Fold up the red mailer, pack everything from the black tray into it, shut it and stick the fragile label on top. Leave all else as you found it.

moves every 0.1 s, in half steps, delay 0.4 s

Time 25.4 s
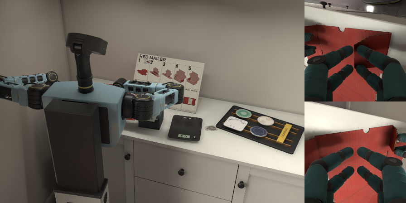C531 R424751638446583511418445516005t519490631i519511631m481511631r481490631e527699602 L392752646557582490420558518006t519511632i519489631m481489631r481510631e311690595

R507458500500500493500 L494458499502500508500r500501500
R505434507496500484500e480450523 L489432503503500518500
R502428517494500474500 L484420507506500526500
R493434533492500463500 L484426512507500536500
R487448543491500456500 L482438515507500543500r500499500
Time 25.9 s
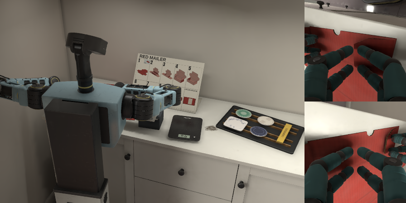C531 R422757639446583511418445516005t519490631i519511631m481511631r481490631e524702603 L395757645557582490420558518005t519511631i519489631m481489631r481512632e312691596

R481458549491500451500 L482450519510500547500r500498499
R479468552492500449500 L481460524509500549500
R479484564493500452500 L479472532510500550500
R478502573493500452500 L478484538509500549500
R483518573494502459500 L479494536507500543500
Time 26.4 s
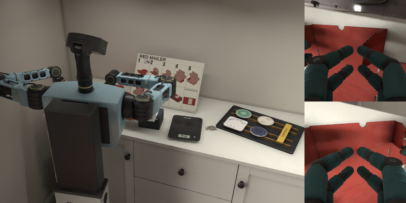C531 R422745643462592507410461518005t519490631i519511631m481511631r481489631e516691610 L391744647541591493411542520005t519510631i519489631m481489631r481512632e312687598

R486526564496502467500 L482500531508500535500
R492520542 L489500519506500522500
hold
hold
R503502499
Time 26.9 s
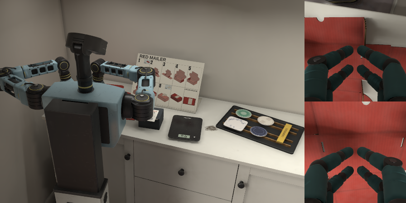C531 R419743656493600500402493519005t519490631i519511631m481511631r481489631e489685615 L386740653510599498403511522005t519510631i519489631m481489631r481511631e319685607

hold
hold
hold
hold
R499512502500498500500t500488500i500511500m500511500r500489500 L500514493500498500500t500511500i500490500m500490500r500510500
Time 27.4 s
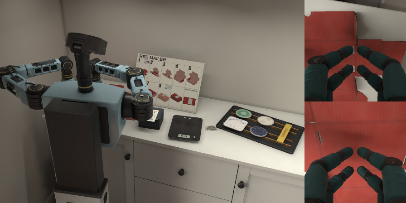C531 R418746662502600499402502520005t519490631i519511631m481511631r481489631e479685614 L384740656501600501402501522005t519510631i519489631m481489631r481511631e321685610

R494528506t500478500i500523500m500523500r500477500 L497532489
R488542509t500472501i500533500m500533500r500467500 L495546488500496500500
R485550510501498498500t500468499i500533499m500533499r500467499 L495550493i500496500
R486552508t500478499i500523499m500523499r500477499 L499548495e500510500
R492550507502498501500 L500542496e504504505
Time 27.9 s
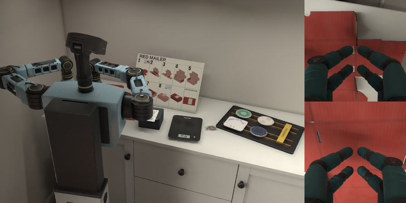C531 R418747662502600500402502520010t519487631i519513631m481513631r481487631e479686614 L384741656501600501402501522009t519513631i519488631m481487631r481512631e321685610

R498546503 L503530495e502502501
R500540500
R501536498
R502532497
R502522497
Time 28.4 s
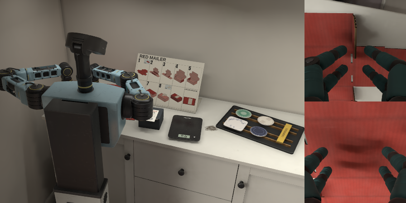C531 R415755664502600499402503519085t519449631i519550631m481550631r481450631e471691612 L383749655501600500402501520026t519521631i519479631m481479631r481521631e320687609

hold
hold
hold
hold
hold
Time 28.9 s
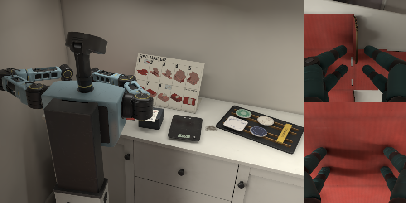C531 R415762665502600500402502518089t518447631i519553631m481553631r481447631e469694611 L383752654501600501402501520026t519521631i519479631m481479631r481521631e320687610

Rt500499501r500499501
hold
L501500503
hold
Ri500501501m500501501
hold
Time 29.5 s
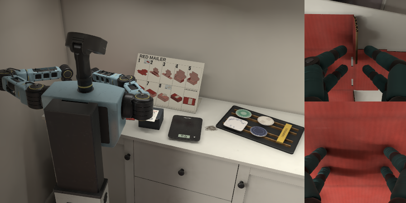C531 R415762665502600500402502518089t518447631i519553631m481553631r481447631e469694611 L383752654501600501402501520026t519521631i519479631m481479631r481521631e320687610

hold
hold
R503520499i500499500m500499500r500501500 Lt500494500i500505500m500505500r500496500
R503522499t500504500i500493501m500493501r500507501
Rt500506500i500490501m500490501r500510501 Lt500494500m500505500r500496500
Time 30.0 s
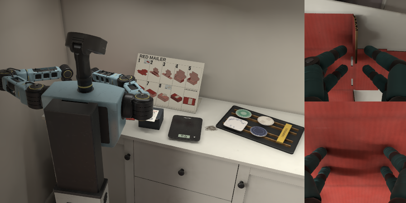C531 R415762665502600500402502518089t518447632i519553631m481553631r481447632e468694611 L383752655501600501402501520026t519521631i519479631m481479631r481521631e320687610

Lt500494500i500505500m500505500r500496500
Rt500505501i500493501m500492501r500508501 Lt500494500i500505500m500505500r500496500
Rt500503501i500495501m500495501r500506501 Lt500494500i500505500m500505500r500496500
Rt500502501i500496501m500496501r500505501 Lt500494500i500505500m500505500r500496500
Ri500497500m500497500r500504500 Lt500494499i500505500m500505500r500496500
Rt500501500i500498500m500498500r500503500 Li500505500m500505500r500496500
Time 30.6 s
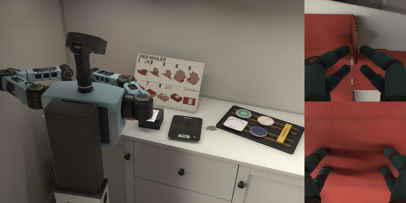C531 R415762665502600500402501518088t518448631i519552631m481552631r481447631e468694611 L383752654501600501402501520013t519514631i519484631m481485631r481516631e320687610

Rr500502500 Lt500499500i500500499m500505500r500496501
Ri500499501m500499501 Li500500499r500496501
Rt500500501r500501501 Lr500495500
Lt500494498i500508498m500507497r500493497
Ri500499500 Lt500487493i500520490m500519489r500482489
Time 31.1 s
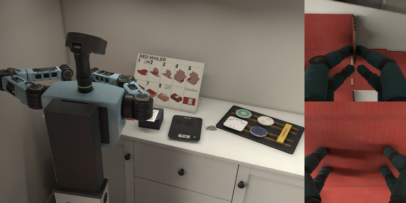C531 R415762665502600500402502518088t518448631i519552631m481552631r481447631e468694611 L383752655501600501402501520000t519506631i519490632m481492631r481510631e321687610

Lt500480488i500530482m500529480r500472481
Lt500479486i500532479m500530478r500471479
L501500503t500480488r500471480
hold
hold
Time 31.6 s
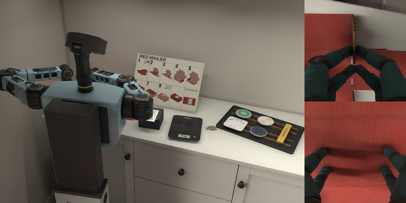C531 R415762665502600500402502518088t518448631i519552631m481552631r481447631e468694611 L383752655501600501402501520000t519505631i519491631m481495631r481506631e321687610

R503522499500500500500 L502500501
hold
hold
hold
L504496516
Rr500501500 L508492530
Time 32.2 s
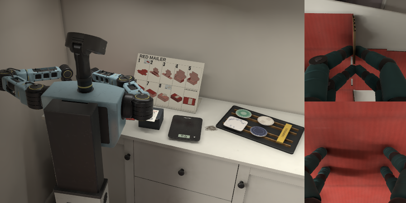C531 R415762665502600500402502518088t518448631i519552631m481552631r481447631e468694611 L383753655501600501402501520000t519504630i519491631m481496630r481506630e321687610

L513494545
L516500553
L516508556
L515516557
L513526554
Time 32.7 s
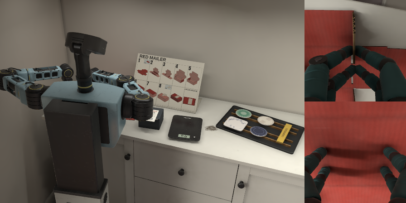C531 R415762665502600500402502518089t518447631i519552631m481552631r481447631e468694611 L384752657501600500402501520000t519504630i519491631m481496630r481506630e321687611

L510534550
L510540543
L508542535
L504534525
L503522515
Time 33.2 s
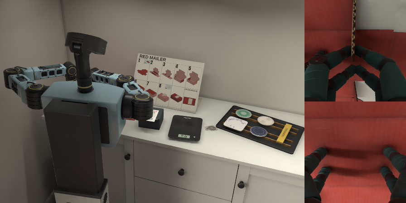C531 R415762665502600500402502519089t518447631i519552631m481552631r481447631e468694611 L386754666501600500402501521000t519504630i519491631m481496630r481506630e327688617

hold
hold
hold
hold
L501502503500500500500
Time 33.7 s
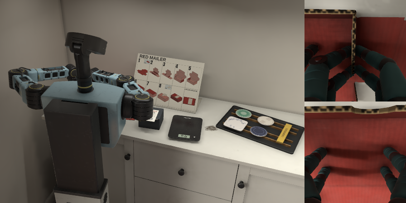C531 R415762665502600500402502519089t518447631i519552631m481552631r481447631e468694611 L387759671501600500402501521000t519504630i519491631m481496630r481506630e331691620

hold
hold
hold
Lt499484491i501528483m500526483r500475484
L502504504t500493496i500513494m500512494r500489494
L503506506t500501500i500499500m500499500r500501500
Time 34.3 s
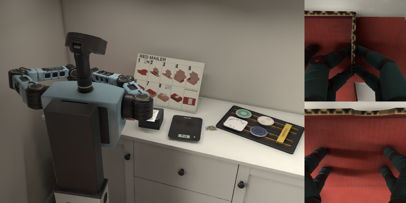C531 R415762665502600500402502519089t518447631i519552631m481552631r481447631e468694611 L387759671501600500402501521000t519504630i519491631m481496630r481506630e331691620

Lt500503500i500497500m500497500r500503500
L504504505502500501500t500504500i500495500m500495500r500504500
Lt500515500i500486500m500486500r500513500
Li500490500m500486500
L500500500t499510500
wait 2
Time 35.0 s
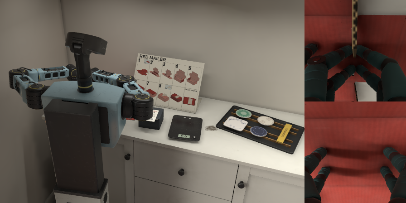C531 R415762665502600500402502518089t518447631i519552631m481552631r481447631e468694611 L387760672501600500402501521003t519507630i519488631m481493631r481509631e331691620

L502502501
hold
L501500503
L501486510
L501470522
L502460536
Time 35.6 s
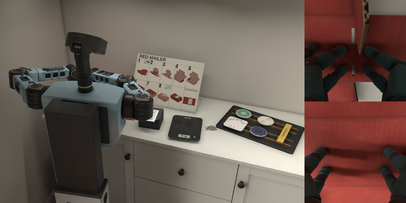C531 R415762665502600500402502518089t518447631i519552631m481552631r481447631e468694611 L387760671501600500402500521027t518521631i519478631m481479631r481521631e331691620

L503458546
L506468557
L510480563
L511492564
L512498560
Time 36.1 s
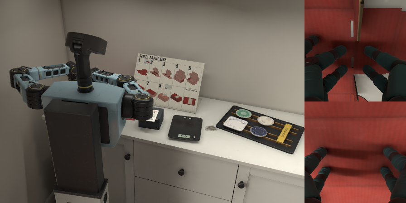C531 R415762665502600500402502518089t518447631i519552631m481552631r481447631e468694611 L387756675501600500402501521027t518521631i519478631m481479631r481521631e332690621

L507500543
hold
hold
hold
hold
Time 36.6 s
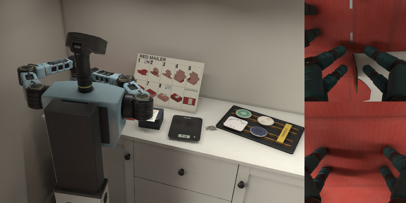C531 R415762665502600500402502518089t518447631i519552631m481552631r481447631e468694611 L389752687501600500402501521027t518521631i519478631m481479631r481521631e341689626

R504522498 Lt500498500i500503500m500503500r500497500
R504524498 Lt500496500i500505500m500504500r500496500
Lm500504500r500496500
Lt500496500i500504500m500504500r500496500
Lt500496500i500505500m500504500r500496500
Lm500504500r500496500
Lt500496500i500505500m500504500r500496500
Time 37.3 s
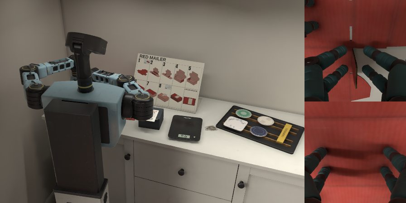C531 R415762665502600500402502518089t518447631i519552631m481552631r481447631e468694611 L389752689501600500402500521023t518519631i519480631m481481631r481519631e343689627

Li500505500m500504500r500496500
Lt500496500m500504500r500496500
Lt500496500i500505500m500504500r500496500
Li500505500m500504500r500496500
Lt500496500i500505500m500504500r500496500
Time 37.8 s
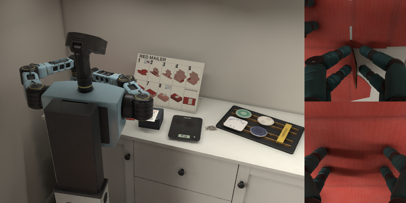C531 R415762665502600500402502518089t518447631i519552631m481552631r481447631e468694611 L389752689501600500402500521011t518514631i519487631m481487631r481513631e343689627

Lt500496500m500504500r500495500
Lt500496500m500499500r500501500
Lt500498499i500505498m500505498r500495498
R504524498 Lt500492495i500516492m500515492r500485492
Lt500485491i500526484m500525485r500474485
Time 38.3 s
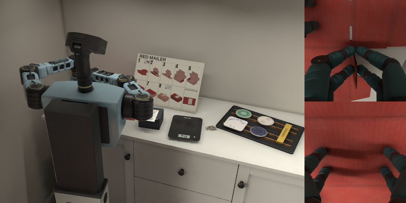C531 R415762665502600500402502518089t518447631i519552631m481552631r481447631e468694611 L389752689501600500402500521000t518508631i519494631m481491631r481509631e343689627

Lt500481488i500530478m500530479r500469479
Lm500530480
hold
Li500529479
hold
L500496488
L497494473
L498494460
L500500452
L502508448e469496482
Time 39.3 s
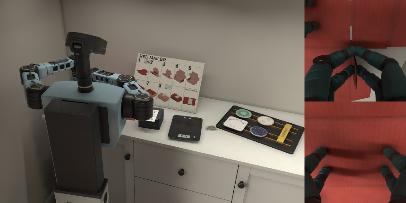C531 R415762665502600500402502518089t518447631i519552631m481552631r481447631e468694611 L389752689501600500402501521000t518505629i519496630m481494630r481506631e343690627

L499516446t500482490
L496526447
L494534450
L493542457
L494548466
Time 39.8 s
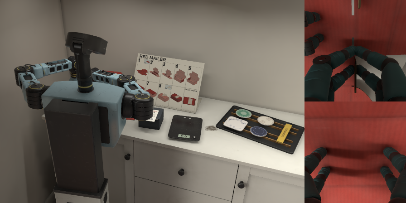C531 R415762665502600500402502518089t518447631i519552631m481552631r481447631e468694611 L389751681501600502402500521000t518505629i519496630m481494630r481506630e337689624

L496546475
L499542486r500471480
L500532493
hold
hold
